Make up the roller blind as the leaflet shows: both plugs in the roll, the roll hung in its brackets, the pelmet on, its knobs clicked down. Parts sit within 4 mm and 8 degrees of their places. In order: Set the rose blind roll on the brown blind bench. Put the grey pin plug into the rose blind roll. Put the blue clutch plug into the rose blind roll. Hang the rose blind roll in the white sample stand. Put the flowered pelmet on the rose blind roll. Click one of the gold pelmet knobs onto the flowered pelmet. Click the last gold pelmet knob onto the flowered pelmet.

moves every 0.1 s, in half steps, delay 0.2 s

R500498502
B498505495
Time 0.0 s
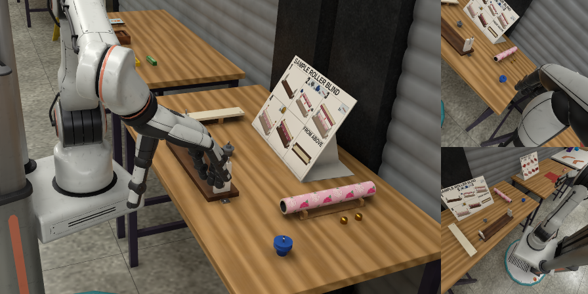C528 R486639469500600500578500562136t521485675i530648677m506649678r482650673l460647646e428569541

B494516483
B489531467
B485542454
R495498505 B483549447
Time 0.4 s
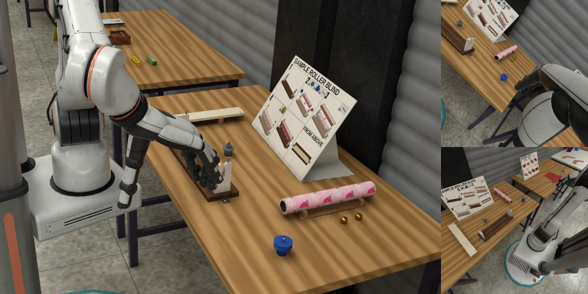C528 R480640469499600500581500559136t521485675i530649677m506649678r482650673l460647646e426569542

B483550446
B486543454
B490531466
B494517480
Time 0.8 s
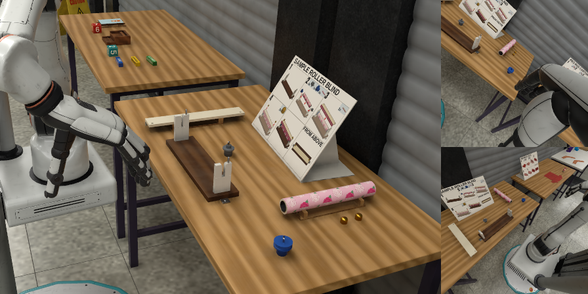C528 R446639472500600500589500546136t521485675i530648677m506649678r482650673l460647646e406569552

hold
hold
hold
hold
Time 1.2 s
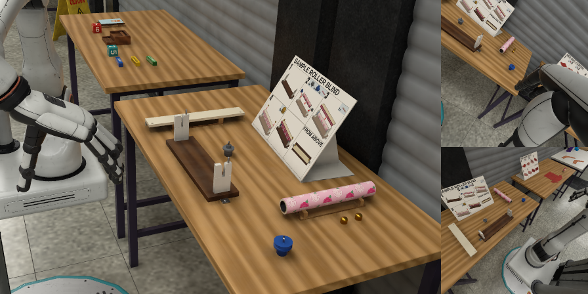C528 R437639474501600500591499542136t521485675i530648677m506649678r482650673l460647646e398569557

hold
hold
R505502505
R529512513497504505500t500506501i500494501m500494500r500494500l500496502
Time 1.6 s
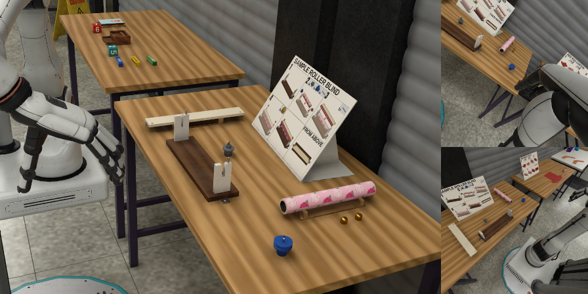C528 R437639473500600500591500542136t521485675i530649677m506649678r482650673l460647646e398569557

R558524523492508510500t500511501i500489501m500488500r500488500l500492504
R584534532491512514500t500511501i500488500m500488500r500488500l500493504
R595536538491516514500t500512500i500489500m500488500r500488500
R600532539492520512500t500512500i500488500m500488500r500488500l501496502
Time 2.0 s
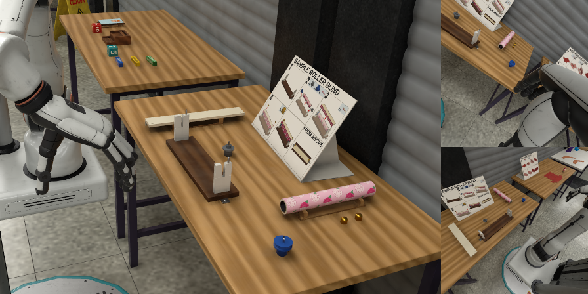C528 R445643476495600498592506538125t522493677i530639678m506640678r482640673l460641649e399568560

R596526542493520507500t500512500i500487500m500488500r500488500l501493503
R597522544495522507500t500512500i500488500m500488500r500488500l501492503
R602522549499524506500t500512500i500488500m500488500r500488500l500491503
R602524551501524506500t500510500i500488500m500488500r500488500l500492502
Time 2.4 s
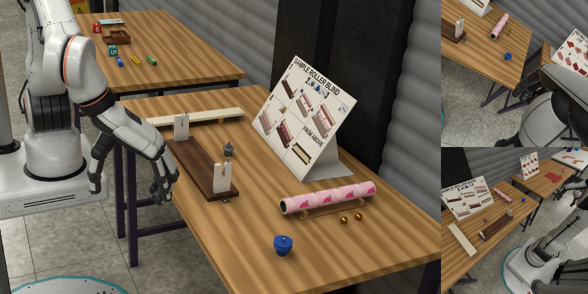C528 R465651484483598496596518523094t522508677i530623678m506625678r482625673l461634652e402567566

R600524553503524505500t500510500i500490500m500488500r500489500l500489501
R595522554503524505500t500509500i500495500m500495500r500495500l500487501
R591522555503524505500t500502500i500497500m500496500r500496500l500488500
R589522558505524505500t500502500l500495500
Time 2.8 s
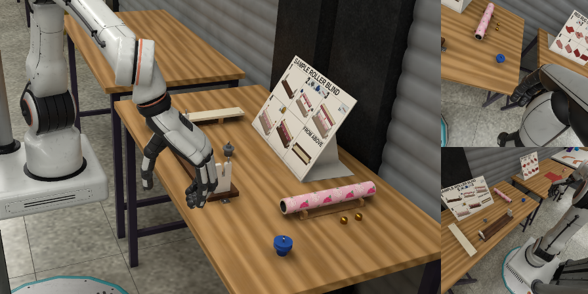C528 R486656495475597502597525506066t522521677i530609678m506609678r482610673l461620655e407567566

R590520562505524505500i500498500l500497500
R590520562503524505500t500509499i500495499m500497499
R589520560503524505500t500501500i500499500m500499500
R590524563501524506500i500502500m500501500
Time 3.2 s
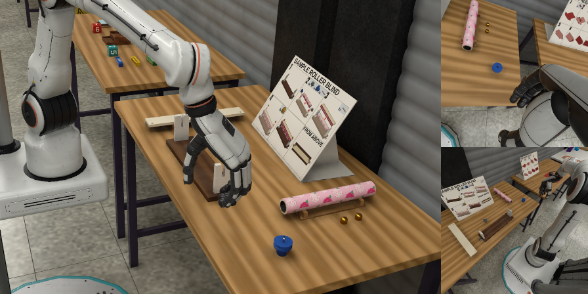C528 R505661507469595511594532490061t522525677i530606678m506607678r482608673l461612655e415569564

R587526566501524506500
R589526566499524506500t500499500m500501500
R590528562497526505500
R588530564497526505500
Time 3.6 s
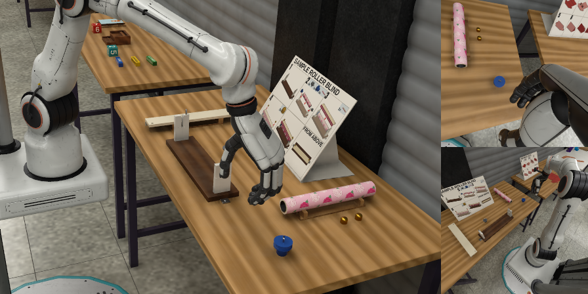C528 R522665519466592517589538475060t521526677i530607678m506607678r482608673l461611655e426573563

R584530565496526503500
R584530563494526501500
R584532561492526502500
R582534561492526500500
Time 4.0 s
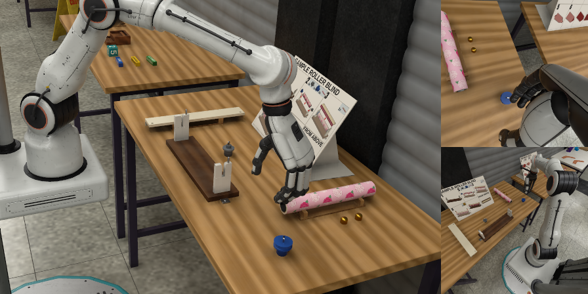C528 R543673534465591523579542456060t521526677i530607678m506607678r482608673l461611655e440579564

R580534563491526498500
R577532568489528496500
R571530571489528494500
R572528573488528492500
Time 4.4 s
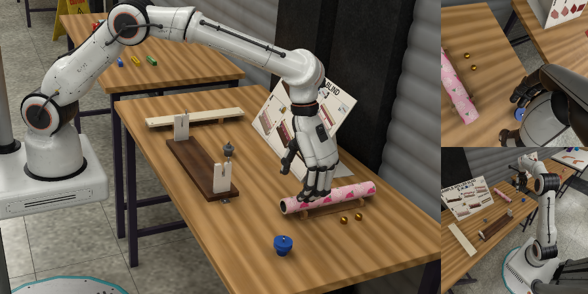C528 R562680548468592524568539438060t521526677i530607678m506607678r482608673l461611655e454589569

R576526573488528490500
R571530571487528488500
R566536574487528486500
R557538572489526484500
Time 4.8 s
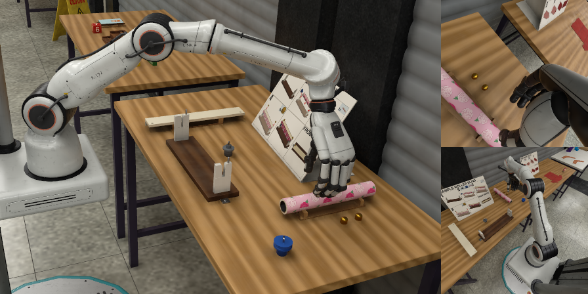C528 R579687563478595521554530422060t521526677i530607678m506607678r482608673l461611655e466601577

R545536562491522485500
R529532543494516489500
R511528524
R502516508499502496500
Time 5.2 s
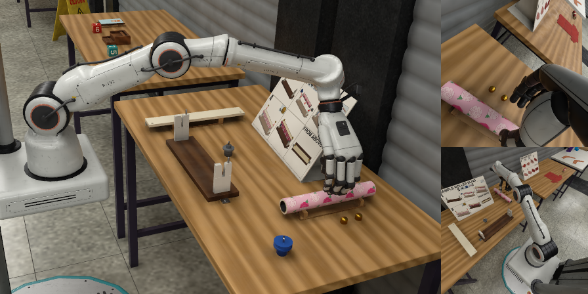C528 R591695577491598516541518411060t521526677i530607678m506607678r482608673l461611655e475615586

hold
hold
hold
hold
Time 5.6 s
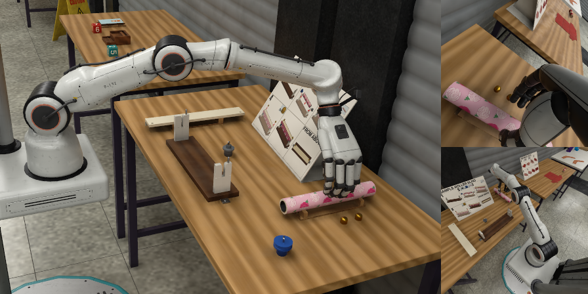C528 R592699579493599515539517410060t521526677i530607678m506607678r482608673l461611655e476618588

hold
R496496499
R496494499
hold
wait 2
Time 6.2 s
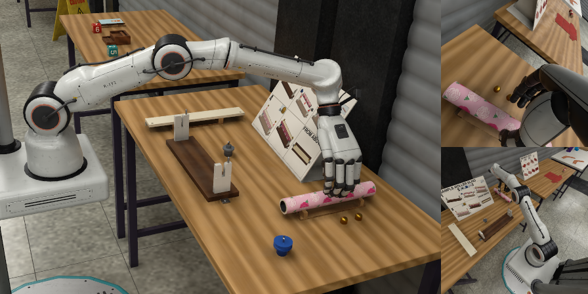C528 R592698579493599515539517410060t521526677i530607678m506607678r482608673l461611655e476617588

R498518500
R498536500
R496546503502500502500
R497540505
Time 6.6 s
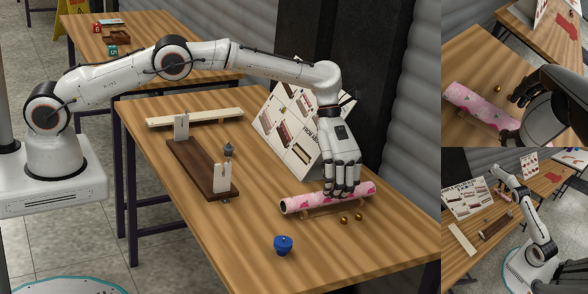C528 R592701579493599515539517410060t521526677i530607678m506607678r482608673l461611655e476617588

R497536505
R497528507
R497514505
hold
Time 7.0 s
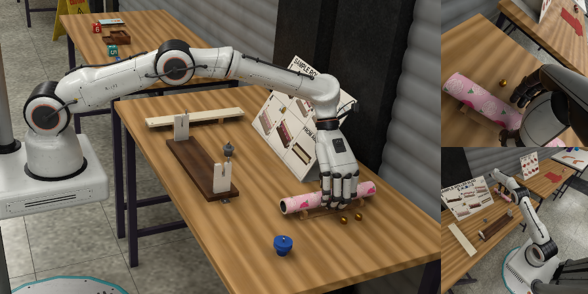C528 R592710580492598516539518410060t521526677i530607678m506607678r482608673l461611655e477620588

hold
hold
Rt500503500i500498500m500497500r500497500l500498500
Rt500505500i500495500m500495500r500495500l500496500
Rt500505500r500495500l500496500
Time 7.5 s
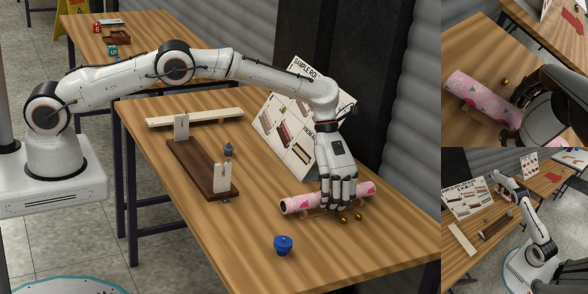C528 R592711580493598516539518410060t521526677i530607678m506607678r482608673l461611655e477621589

Rt500504500i500496500m500495500r500495500l500496500
Rt500504500i500496500m500495500r500495500l500496500
Rt500504500i500496500m500495500r500495500l500496500
Rt500504500i500496500m500495500r500495500l500495500
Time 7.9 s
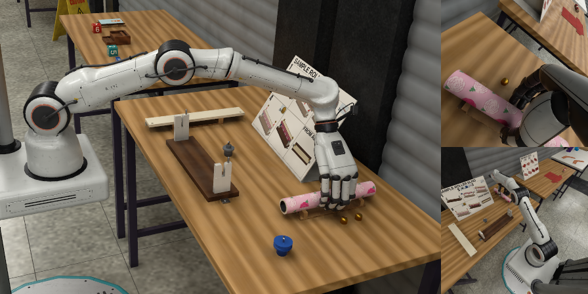C528 R592711580493598516539518410050t522531677i530602678m506602678r482602673l461607655e477621589

Rt500499500i500496500m500495500r500495500l500495500
Ri500496500m500495500r500495500l500495500
Ri500496500m500501500r500500499l500495500
Ri500496500m500502500r500501500l500495500
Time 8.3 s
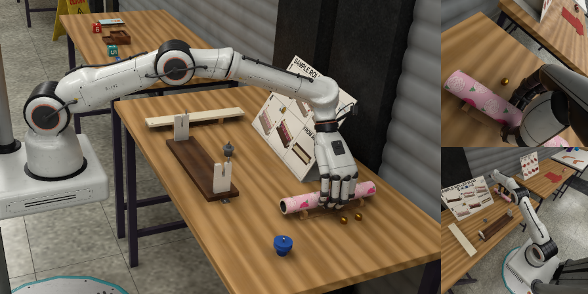C528 R592711580493598516539518410042t522533677i530596678m506595678r482595673l461600655e477621589

R498498500i500495500l500495500
Rt500511498i500496499m500496499
Rt501522495i500492497m500493498r500497499
Rt502530493i500487496m500491498r500496499
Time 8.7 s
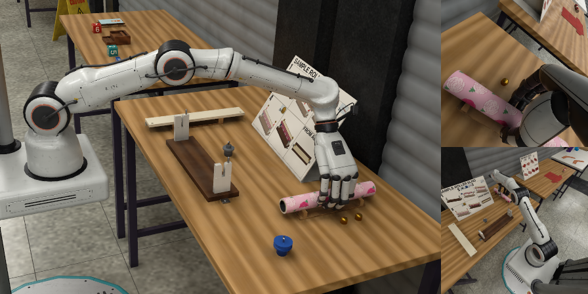C528 R592711580493598516539518410042t522531677i530593678m506596678r482596673l461593655e477621589

R498494498t502527493
R500480498t502527493i499485496m500492498l500499500
R499464496m500491497
R490450492500492502500r500496499
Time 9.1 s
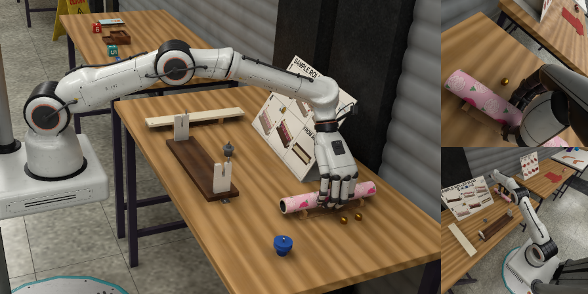C528 R592711580492598516539518410037t522535676i530594678m506594678r482595673l461593655e477621589

R475448487501484504500
R460462484504476507500
R447480482504470509500
R441486479504468507500
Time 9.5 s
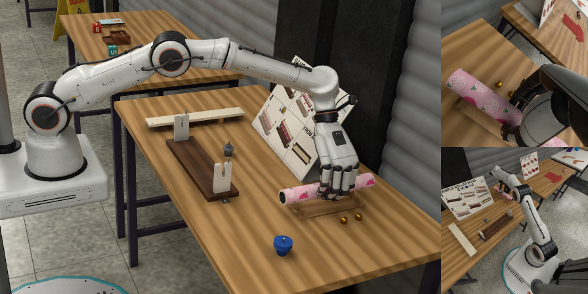C528 R589702578489598516546519413037t522535676i529594678m505594678r482594673l461592655e475614587

R436478478505468505500
R434468477504466501500
R432464475504466499500
R426464476504466499500
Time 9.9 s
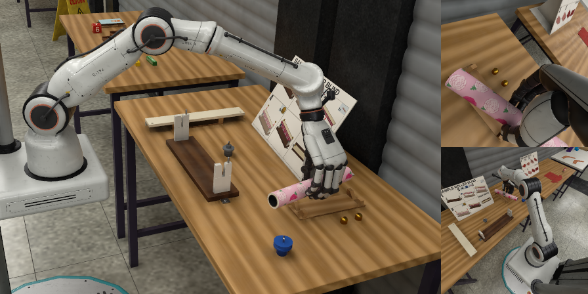C528 R575698573481597515565524428037t522535676i529594678m505594678r482593672l461592655e465599583

R423470475504466499500
R422476479504466497500
R419476482502466498500
R420474488499470496500
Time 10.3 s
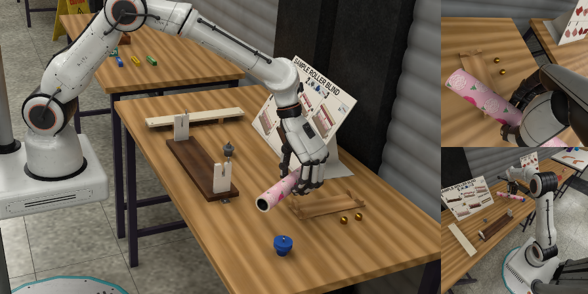C528 R560692568479597512582525449037t522535676i529594678m505594678r482593672l461592655e450584579

R422474489498470492500t500526493m501492497
R439490490498476492500
R458510492497484496500
R477526498
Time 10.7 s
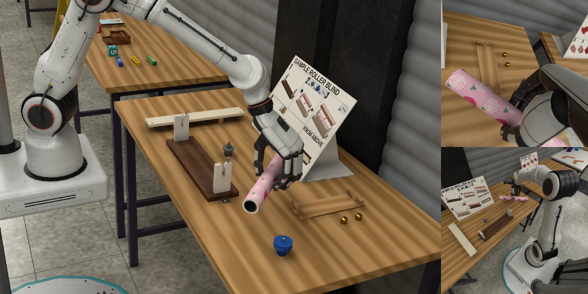C528 R543688565482598506593519469037t522535676i529594678m505594678r482593672l461592655e432573578

R492528502
R498520502
hold
hold
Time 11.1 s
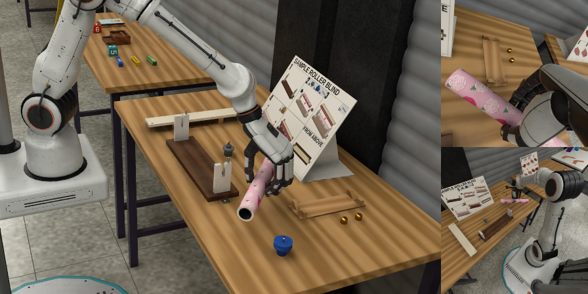C528 R539693564482598504595518473037t522535676i529594678m506594678r482593672l461592655e429572577

hold
R498516498500498498500
R498538498500496498500
R496550499
R496548499502498498500
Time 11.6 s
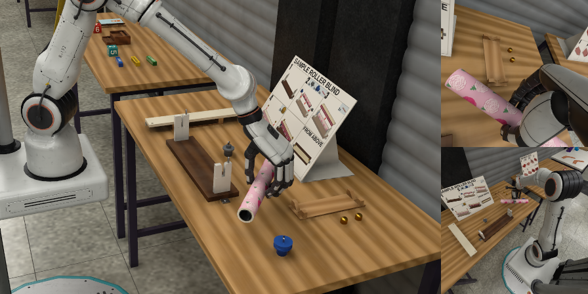C528 R540695564483598504595518474037t522535676i529594678m506594678r482593672l461592655e430572577

R494546501502498498500t499526493
R496544503500498498500
R497538505
R497532507500498500500
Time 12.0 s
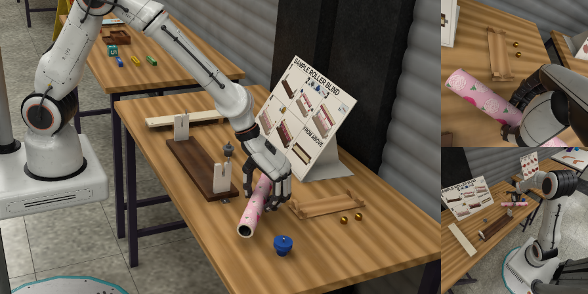C528 R539706564483598505596517476037t522535676i529594678m506594678r482593672l461592655e435575576

R499524504
R500516500
R500506498
hold
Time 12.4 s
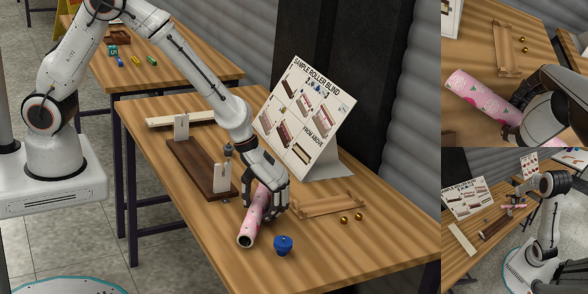C528 R539714565483598504596517477037t522535676i529594678m506594678r482593672l461592655e439577576

hold
R498504500500500498500t499514497i500493498m500496499r500499500
Rt500501500i500500501m500500501r500500501
R498504498t500499500i500501500m500501500r500501500l500501500
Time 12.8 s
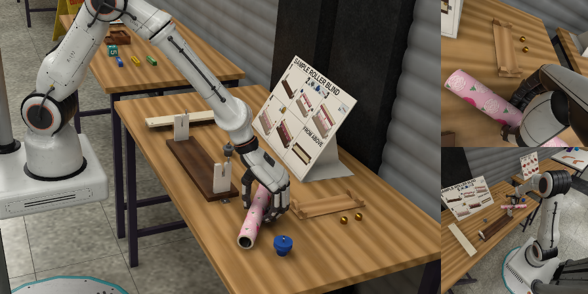C528 R539714565483599504596517477037t522535676i529593678m506593678r482593672l461592655e440577576

Rt500499500i500502500m500502500r500502500l500502500
Rt500499499i500503499m500503499r500503499l500503500
Rt500499500i500503500m500503500r500504500l500504500
Rt500494500i500509500m500510500r500511500l500512500
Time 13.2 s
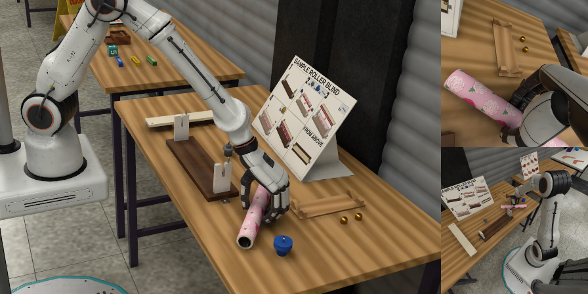C528 R539715565484599504596517477042t522531677i529595678m506595678r482595673l461593655e440577576

Rt499492500i500510500m500511500r500511500l501515500
Rm500508500l500513500
Rt500498500i500505500
Rt500502500
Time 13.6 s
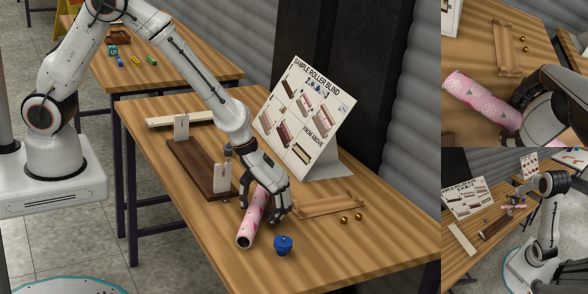C528 R539715565484599504596516477059t521524677i529604678m506606678r482606672l461607655e440578576

hold
R498498500i501502501
hold
R498490502
R503476504
R509456515497498505500
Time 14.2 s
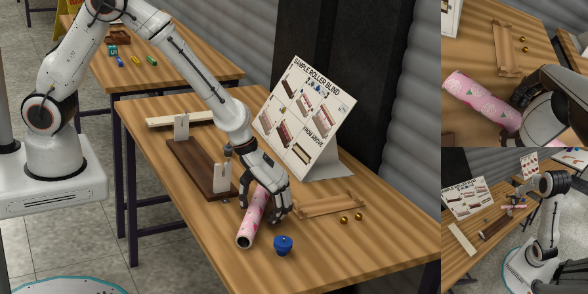C528 R539715565484599504596516477060t521525676i530608678m506607678r482607672l461611655e440577576

R513442536495494513500i499499499
R515438562492490520500
R510444580489488525500
R503454587483488526500
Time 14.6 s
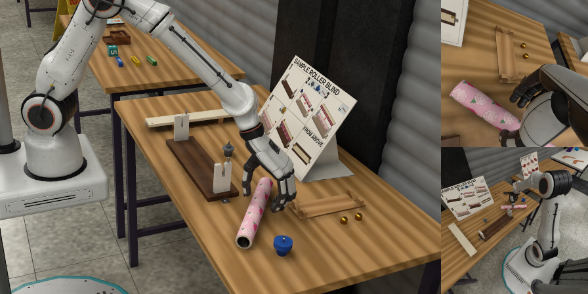C528 R541705570478598501595522479060t521525676i530607678m506607678r482607672l461611655e438576578

R497464588479490527500
R491472587476494525500
R486478584474498524500
R482482585471500520500
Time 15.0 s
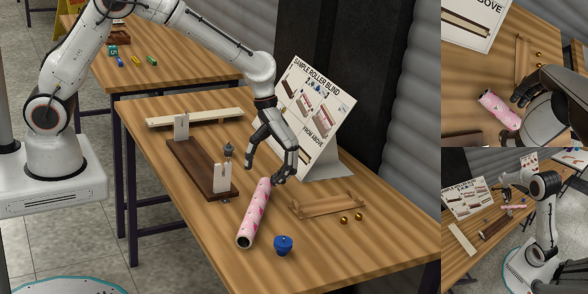C528 R541696588461591486591536482060t521525676i529607678m506607678r482608672l461611655e441578586

R481488587471500516500
R481494579472500514500
R483498567475502509500
R486502544483502506500
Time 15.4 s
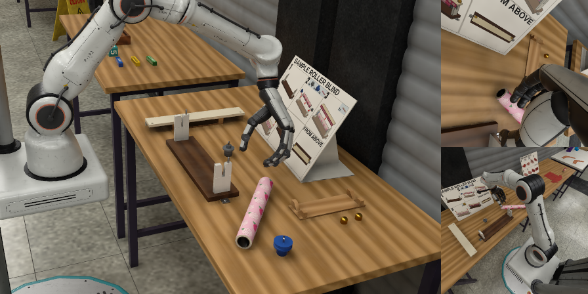C528 R537692605450581468586543473060t521525676i529607678m506607678r482608672l461611655e448584597

R492502520
hold
R500498498
hold
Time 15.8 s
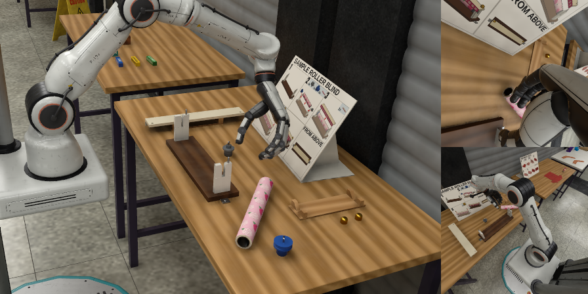C528 R535692612448576461585542468060t521525676i529607678m506607678r482608672l461611655e451589605

Rt500499500i500502501m500499500
Rt500491502i499512503m500488495r501492498l501498500
Rt500476502i496527502m501468472r502469482l504477495
Rt500471500i493529499m502459445r503454454l509451474
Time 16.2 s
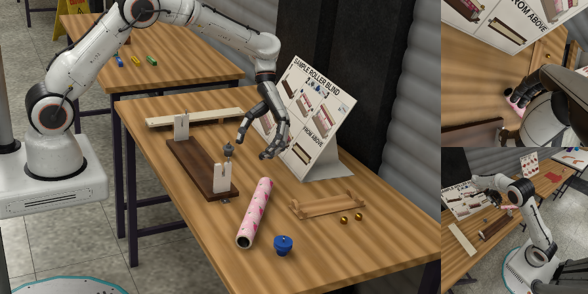C528 R535692612447575461585543468061t521525677i529609678m506606677r482607672l461611655e451589605

Rt500471497i493526496m503472439r503461434l509449443
Rt500481497i496515496m502489465r502484446l504471443
Rm501499485r501498472l500496464
Rm500500495l500502485
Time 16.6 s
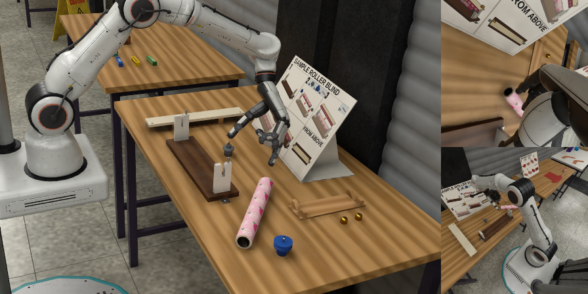C528 R535692612447575461585543468086t521494677i523641678m508563622r485559624l469560625e451589605

Rr500500497
Rm500500498r500500498l501500497
Rt500504501i500497501l501500498
R497500515494502499500t500510501i500487502
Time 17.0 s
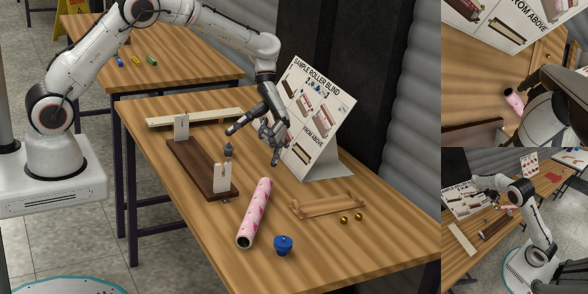C528 R535692612447575461585543468099t521484675i521649676m509562606r486557595l470555586e451589605

R494504540485504497500t500515501i500482502
R487510568475506495500t500513500i500486500
R480510586468508492500t500512500i500489500
R474514593465508491500t500512500i500488500
R471516589465508489500t500514500i500487500
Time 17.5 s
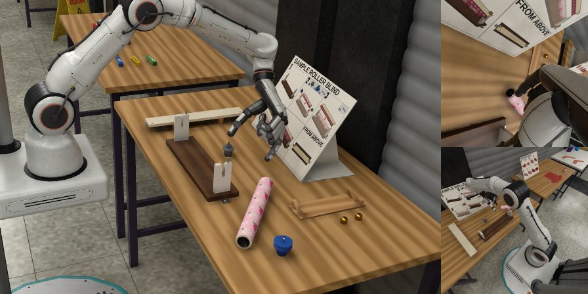C528 R534693620448573455584537462075t521500677i521630678m509562606r486557594l470555585e453594612

R468518584467508486500t500512500i500488500
R464516583467506486500t500510500i500488500
R462514573471504486500t500510500i500488500
R459516561475504487500t500509500i500489500
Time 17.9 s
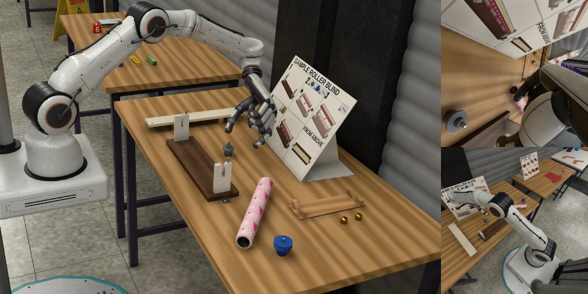C528 R528696638451565441584517449052t521516677i521615678m509562606r486557594l470555585e455608629

R467520541482502489500t500509500i500495500
R484528520t500499500i500499500
R493524505498502500500t500506499i500491499m500500498r500501498l500500498
R498510498t500502500i500498500m500500501r500501500l500500499
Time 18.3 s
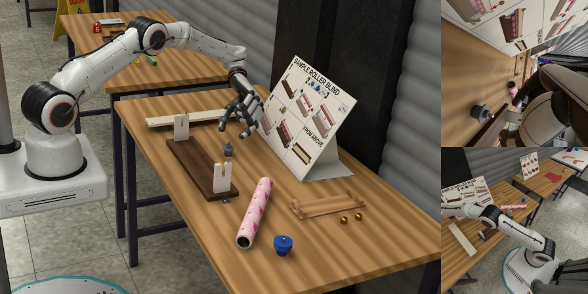C528 R522698651456559432584500445035t521526677i522603678m509562605r486557594l470555585e452621641

R500498498500500500500t500505500m500500501
Rt500505499i500496499m500500501r500499500
Rt501513498i501486497m500500496r500500496l500501497
Rt500501500i500498500m500500499r500499500l500500501
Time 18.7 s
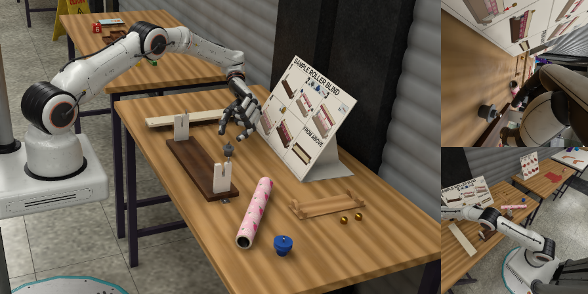C528 R521702653457557431584497445029t521530676i522600678m509562605r486558593l470555584e453624643

Rt500496501i499507501m500500501r500500502
R499500496
hold
hold
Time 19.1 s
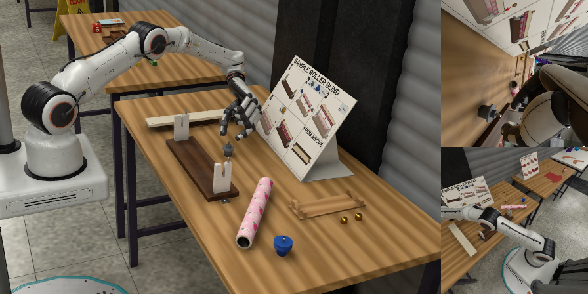C528 R521702653457557431584497445019t522537676i522594677m509562603r486557592l469555584e453624643

R499502496
R497516495
R495534493
R495540495
